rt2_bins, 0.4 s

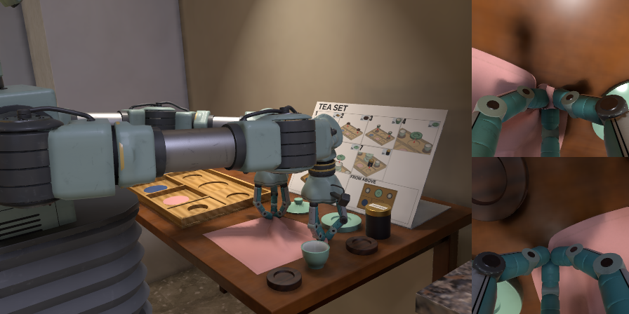R 633 -128 12, 0 0 -100, -70 71 0, 2, tips 0 -9 144, 7 5 144, -8 4 143. L 631 53 13, 0 0 -100, 71 71 1, 3, tips 0 10 144, 9 -5 144, -8 -5 144. Base. Camera -22 -787 442, 53 81 -24, 83 -56 -7

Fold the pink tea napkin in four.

0 128 129 129 128 128 128 206 128 141 118 114 120 112 142 120 113 128 127 129 128 128 128 205 128 115 118 113 136 112 143 136 112 128 128 128
